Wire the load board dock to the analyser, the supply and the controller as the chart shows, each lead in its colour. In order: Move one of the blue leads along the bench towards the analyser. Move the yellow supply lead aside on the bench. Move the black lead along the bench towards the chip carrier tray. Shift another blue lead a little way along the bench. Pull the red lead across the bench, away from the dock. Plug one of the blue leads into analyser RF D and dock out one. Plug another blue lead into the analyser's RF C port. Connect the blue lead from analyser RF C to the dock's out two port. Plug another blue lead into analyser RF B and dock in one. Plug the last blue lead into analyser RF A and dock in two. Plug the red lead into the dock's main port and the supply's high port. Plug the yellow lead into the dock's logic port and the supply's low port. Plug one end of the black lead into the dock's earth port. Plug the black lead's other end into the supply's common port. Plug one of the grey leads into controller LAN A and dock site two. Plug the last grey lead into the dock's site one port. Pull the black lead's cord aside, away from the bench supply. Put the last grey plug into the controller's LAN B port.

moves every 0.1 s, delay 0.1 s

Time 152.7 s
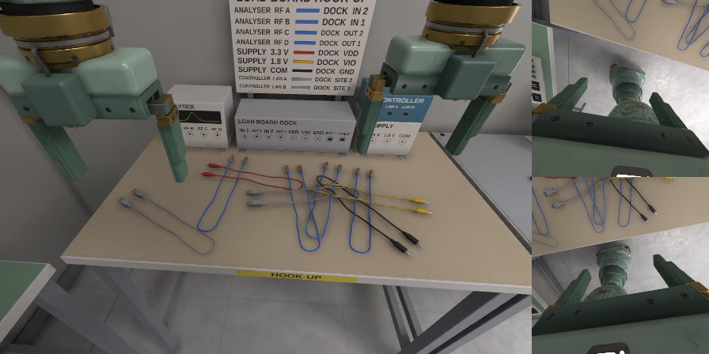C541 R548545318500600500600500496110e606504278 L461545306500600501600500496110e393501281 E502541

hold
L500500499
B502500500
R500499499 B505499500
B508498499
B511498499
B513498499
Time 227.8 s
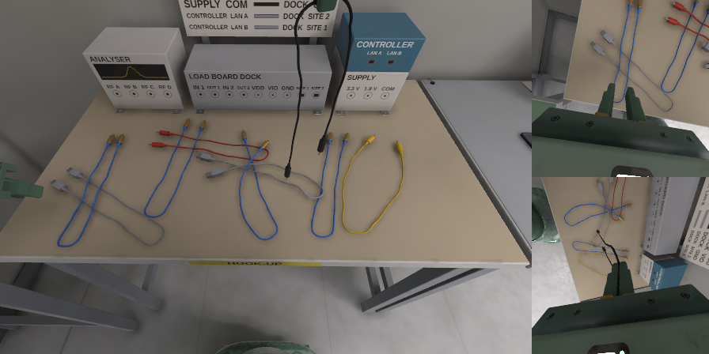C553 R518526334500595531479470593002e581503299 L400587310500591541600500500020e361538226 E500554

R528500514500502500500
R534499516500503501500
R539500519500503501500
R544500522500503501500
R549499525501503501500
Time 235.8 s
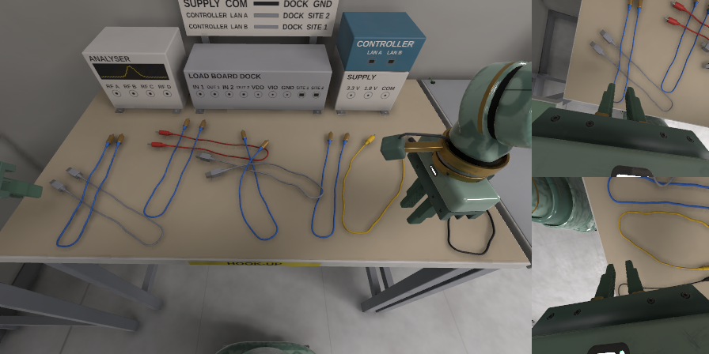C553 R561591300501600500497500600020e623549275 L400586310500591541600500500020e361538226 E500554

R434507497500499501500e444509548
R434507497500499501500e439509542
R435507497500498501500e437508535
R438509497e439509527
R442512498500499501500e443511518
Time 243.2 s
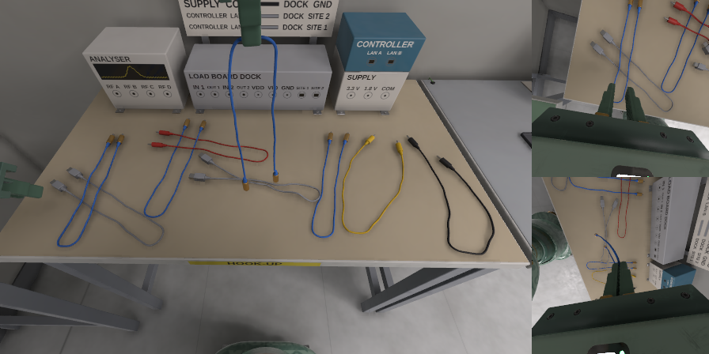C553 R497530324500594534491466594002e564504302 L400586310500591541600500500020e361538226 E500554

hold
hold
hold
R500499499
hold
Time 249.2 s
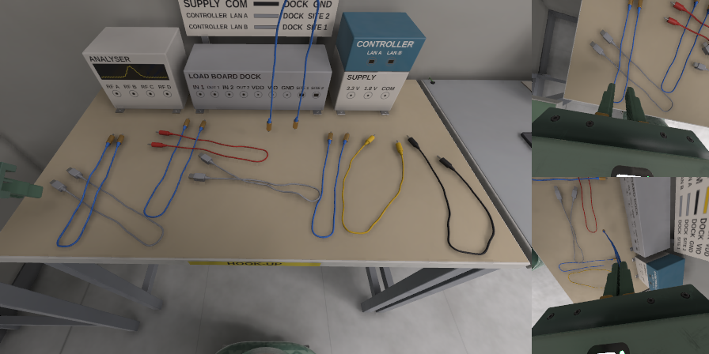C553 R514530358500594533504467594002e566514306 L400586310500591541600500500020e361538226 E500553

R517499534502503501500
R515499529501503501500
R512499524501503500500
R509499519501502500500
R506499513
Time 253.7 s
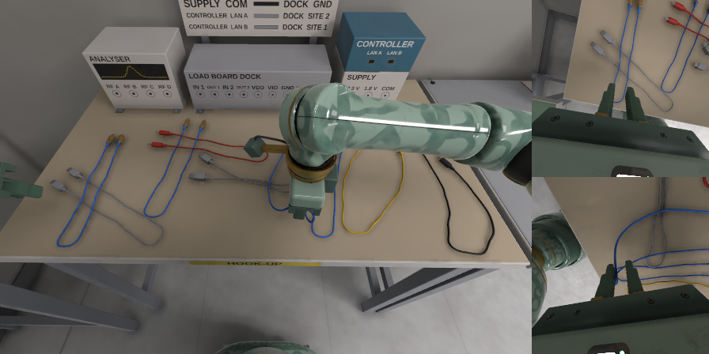C553 R516599308500600501513499599019e587553302 L400586310500591541600500500020e361538226 E500554

R500472499
R500486500
R500495500
hold
hold
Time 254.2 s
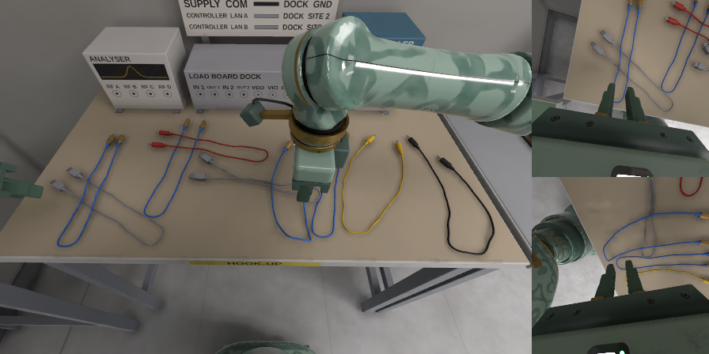C553 R516586308500600500512500599019e587542304 L400586310500591541600500500020e361538226 E500554

R508499500500504501500 L507500503499500500500
R519499500500509503511 L516501507498501500500
R535500501501517505500e541507480 L530503514497501500500
R548501501502524507500 L542504520495502500500
R557501501503528508500 L553505526493502501500
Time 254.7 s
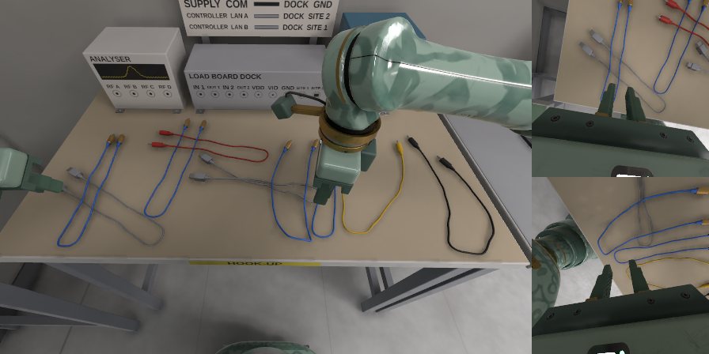C553 R526586308495600502530500596030e596543300 L409588314501593537600500499020e361537235 E500554

R562500501504530507500 L559506529493503501500
R563500500504532507500 L563506530493503500500
R563500500505532507500 L563506530493503500500e541489576
R563500500506531506500 L563506530493503500500
R564501500507531505500 L562506531493503501500
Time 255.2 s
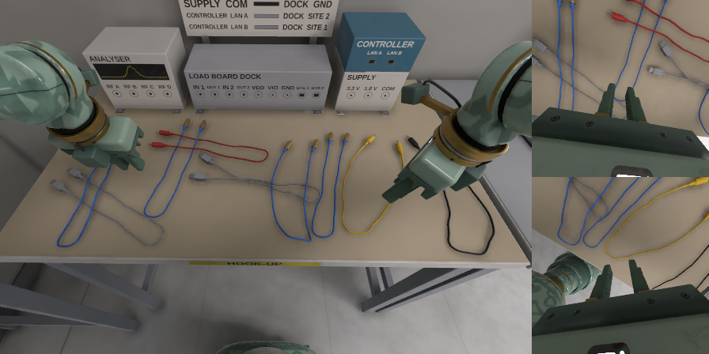C553 R558586308486598516576500565030e627544270 L440591329501597524600500493020e374532275 E500554

R563500500508531504500 L562506531493503500500
R563500500508531503500 L562506531493502500500
R559500500508529502500 L562506530493502500500
R554500501507527501500 L562507531494503500500
R540500500506520500500 L560507531494503500500
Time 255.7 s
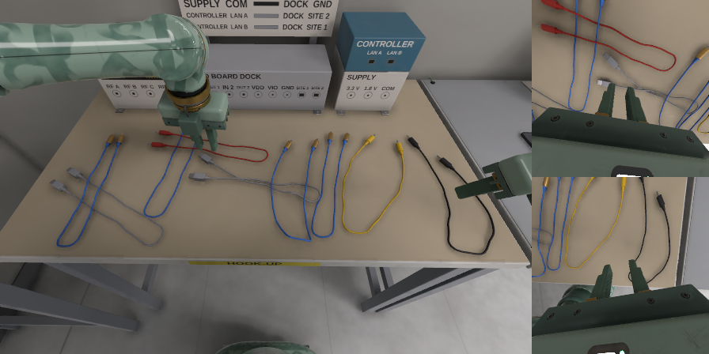C553 R587586308492594534598500521030e638535234 L470594343501599511599501490020e406531303 E500554

R526500500504513500500 L557509530494503500500
R513499500502507500500 L549515525496502500500
L539521520498502500500
L525525514499501500500
L514526509
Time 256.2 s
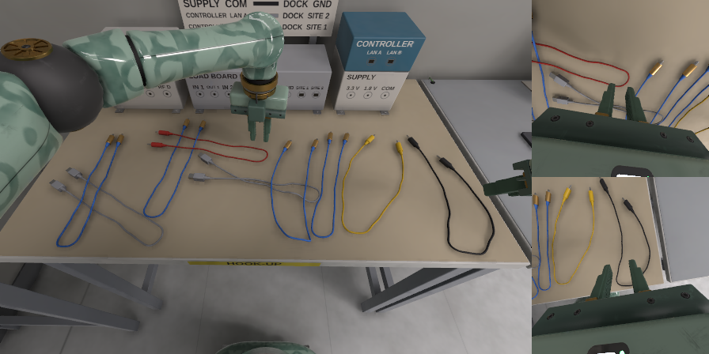C553 R600586308500591541600500499030e637530225 L500603356500600499599500485020e442538310 E500554

R499500499 L506522506
L502514504
L500507502
hold
hold
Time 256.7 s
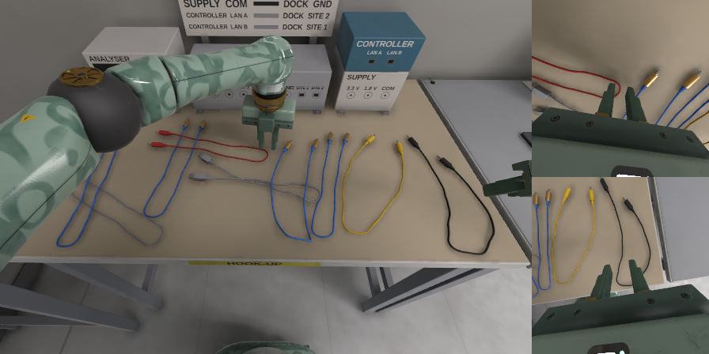C553 R600586308500591541600500499030e637530225 L503611358500600500599500485020e451545309 E500554

hold
L499499500
hold
R499499500
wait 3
L499500499
L499502497
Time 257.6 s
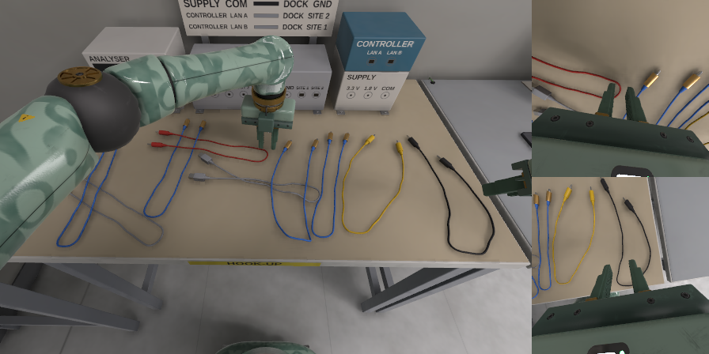C553 R600586308500591541600500499030e638530225 L503611358500600500599500485020e451545309 E500554

L499503495
L499503494
L500502494
L500502494
L499503495
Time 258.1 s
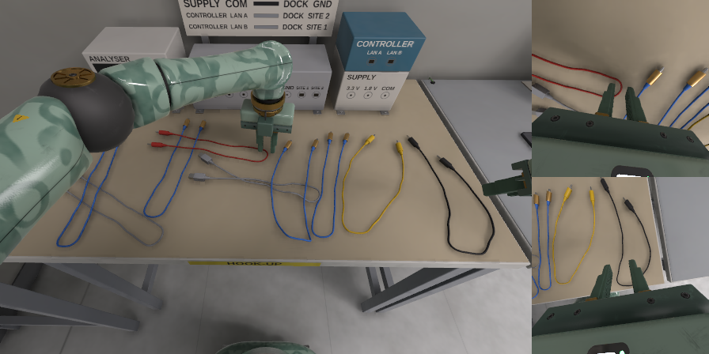C553 R600586308500591541600500499030e638530225 L503612356500600500599500485020e448545309 E500554

L499504497
L500504499
L500504499
L500504499
L499503500
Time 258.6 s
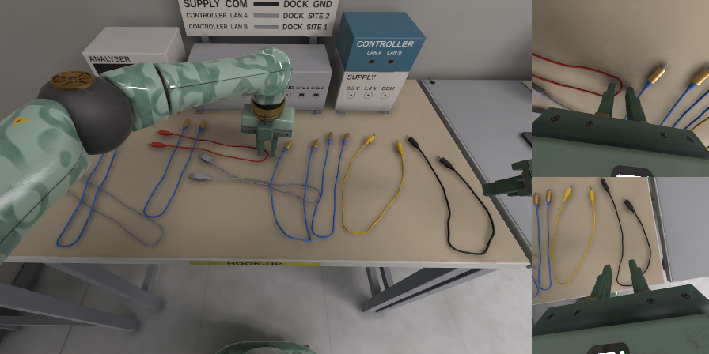C553 R600586308500591541600500499030e638530225 L503614355500600500599500485020e447546309 E500554

L500503500
L500503500
L500504500
L500504499
L500499500
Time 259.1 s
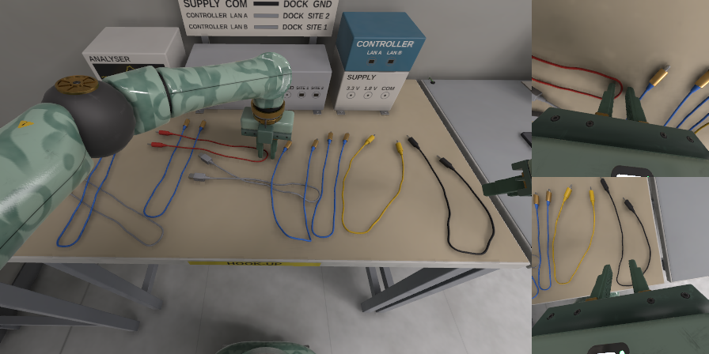C553 R600586308500591541600500499030e637530225 L503616355500600500599500485020e448547309 E500554

hold
L500500499
hold
hold
hold
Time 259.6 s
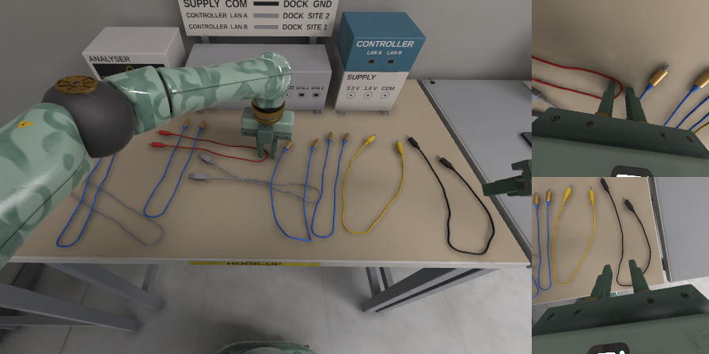C553 R600586308500591541600500499030e637530225 L503616355500600500599500485020e448547309 E500554

L499499500
L499499500500500500480
hold
hold
hold
hold
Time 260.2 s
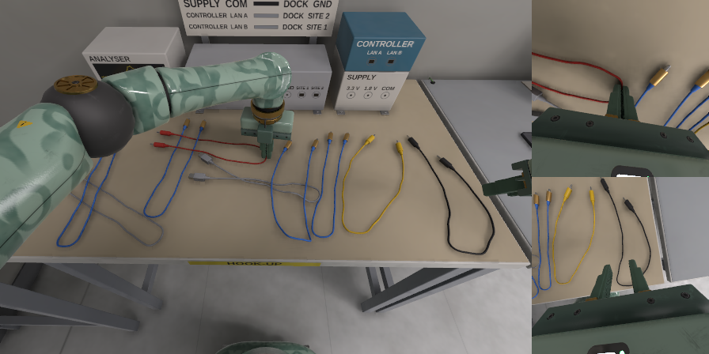C553 R600586308500591541600500499030e638530225 L503616355500600500599500485002e448547309 E500554

hold
L500496499
L500492499
L497484500
L494477501501501500500
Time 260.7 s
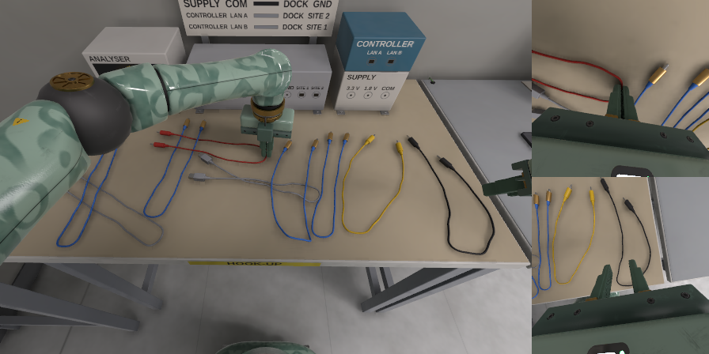C553 R600586308500591541600500499030e638530225 L502614355500600500599500485002e447546309 E500554

L488468502502501500500
L482460502502500500500
L477454503503499500500
L474450504504500500500
L472446504505500500500
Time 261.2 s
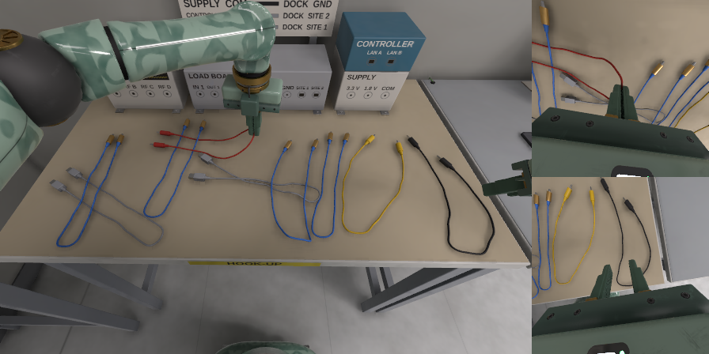C553 R600586308500591541600500499030e638530225 L494595356500600505599501485002e437536310 E500554

L472444504506500500500
L472443504507500500500
L473442504508500500500
L474444503507499500500
L476448503506499501500
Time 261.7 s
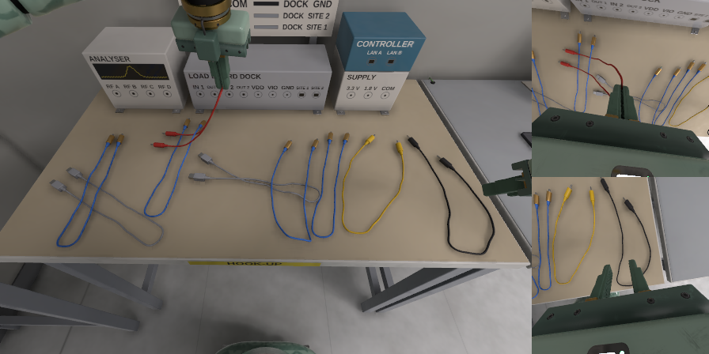C553 R600586308500591541600500499030e638530225 L481568358501599517599502485002e421520306 E500554

L480454503506500501500
L485462503505500500500
L490470502503500500500
L493475501502500500500
L495478500502500500500
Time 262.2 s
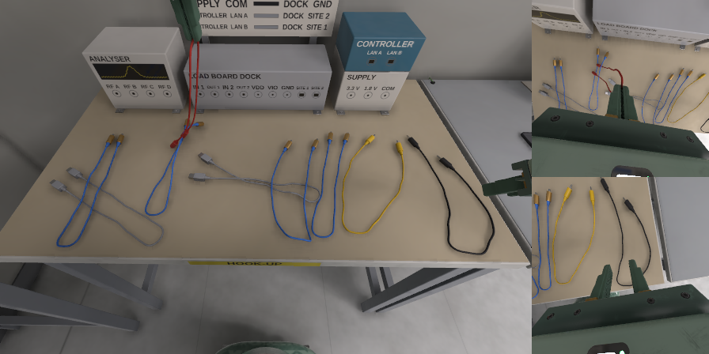C553 R600586308500591541600500499030e638530225 L472546360501597526599503485002e415509301 E500554

L495479500502500500500
L495479500502500500500
L495479500502500500500
L496481500502499500500
L496484501
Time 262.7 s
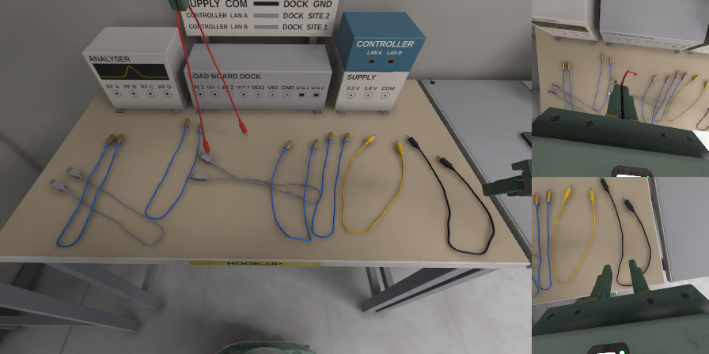C553 R600586308500591541600500499030e638530225 L469534360501595530599504486002e415504299 E500554

L497489500
L498493500501500500500
L499496500
hold
hold
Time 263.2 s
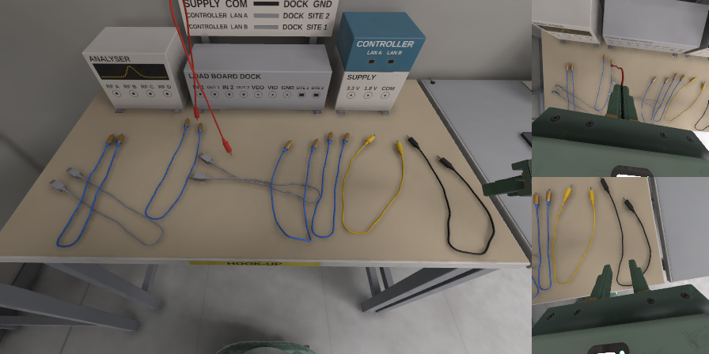C553 R600586308500591541600500499030e638530225 L468530361500595531599504486002e415501298 E500554

hold
hold
hold
hold
hold
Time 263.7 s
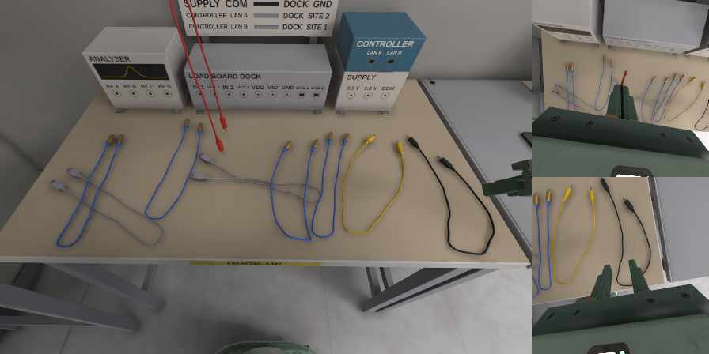C553 R600586308500591541600500499030e638530225 L468530361500595531599504486002e416501298 E500554

hold
hold
hold
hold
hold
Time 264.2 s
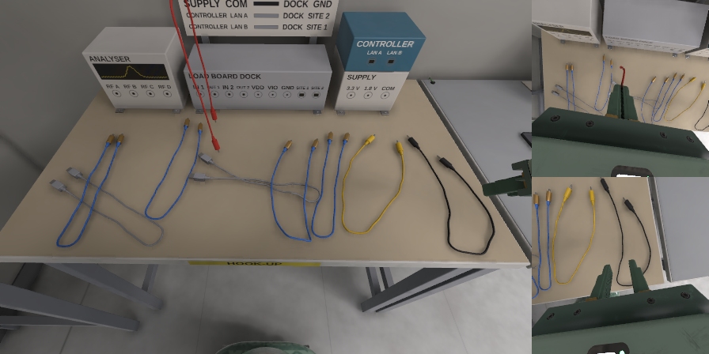C553 R600586308500591541600500499030e638530225 L468530361500595531599504486002e415501298 E500554

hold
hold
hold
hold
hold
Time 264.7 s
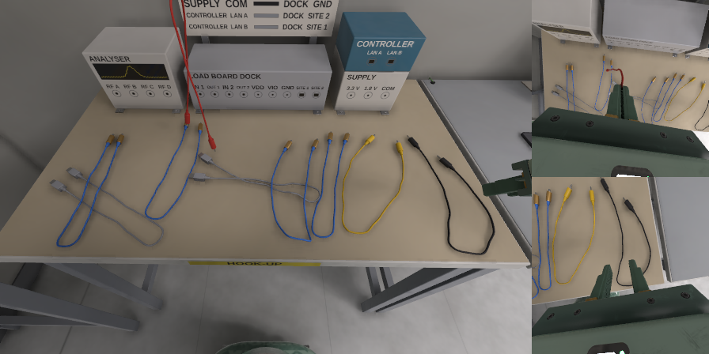C553 R600586308500591541600500499030e638530225 L468530361500595531599504486002e415501298 E500554

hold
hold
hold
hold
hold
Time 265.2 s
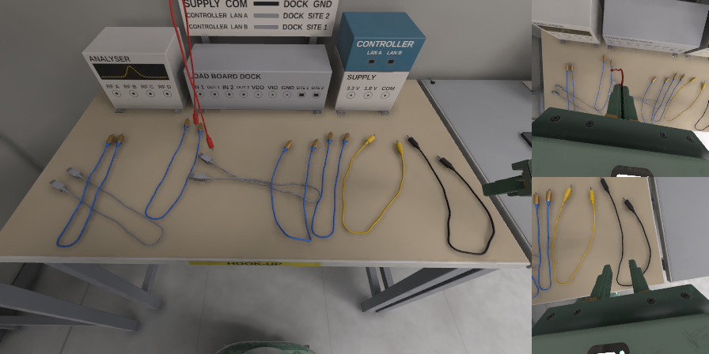C553 R600586308500591541600500499030e638530225 L468530361500595531599504486002e415501298 E500554

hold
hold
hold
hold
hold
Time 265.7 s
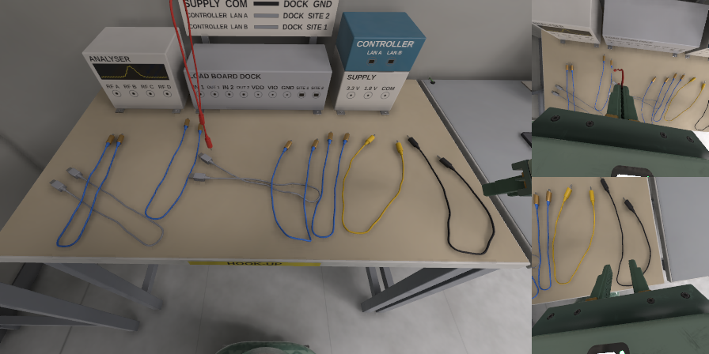C553 R600586308500591541600500499030e638530225 L468530361500595531599504486002e415501298 E500554

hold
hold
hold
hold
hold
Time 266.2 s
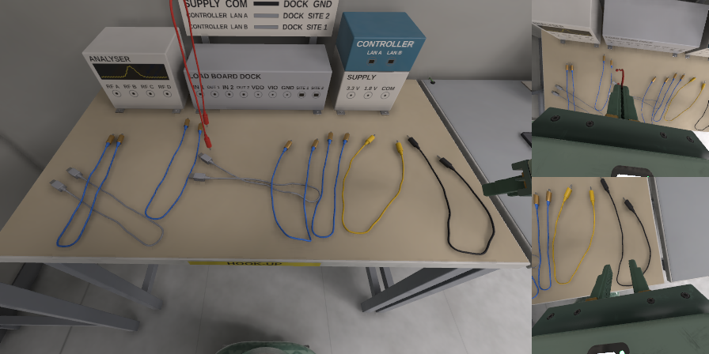C553 R600586308500591541600500499030e638530225 L468530361500595531599504486002e415501298 E500554

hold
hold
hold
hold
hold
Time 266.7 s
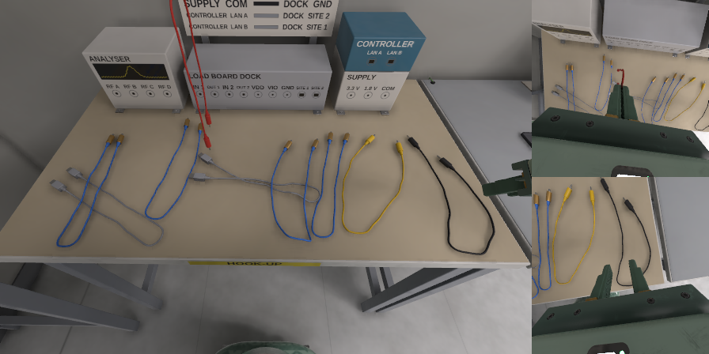C553 R600586308500591541600500499030e638530225 L468530361500595531599504486002e415501298 E500554

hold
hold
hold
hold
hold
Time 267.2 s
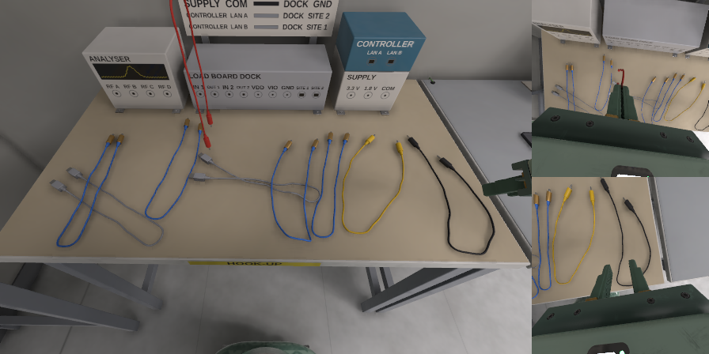C553 R600586308500591541600500499030e638530225 L468530361500595531599504486002e415501298 E500554

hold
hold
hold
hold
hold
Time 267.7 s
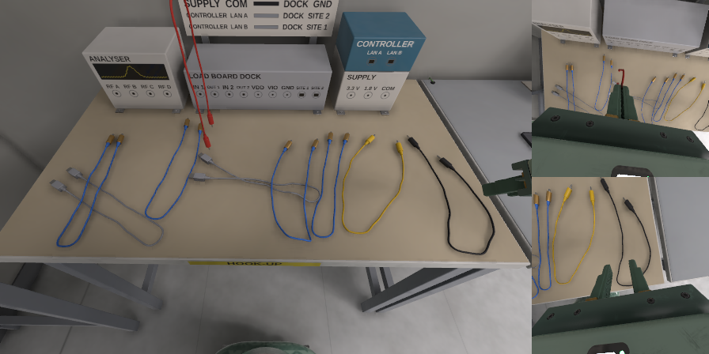C553 R600586308500591541600500499030e638530225 L468530361500595531599504486002e415501298 E500554

L501500500500502500500
L502500500499504501500
L505499501498507502500
L507499502498510502500
L509499503498513503500
L511500504498516504500
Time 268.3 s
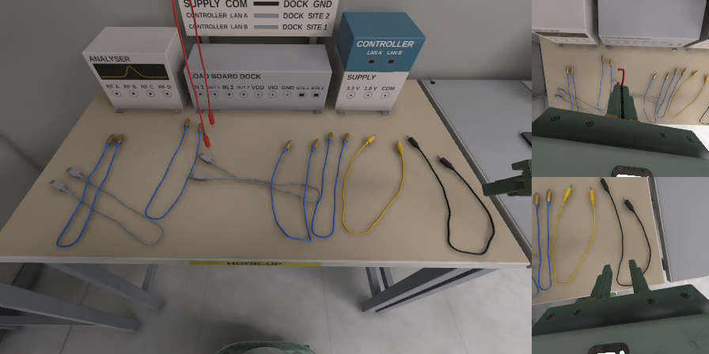C553 R600586308500591541600500499030e638530225 L469530361501596529598505479002e418502299 E500554

L513500505497519505500
L515500505497522506500
L518499506498526507500
L520499507498529508500
L521499508499531509500
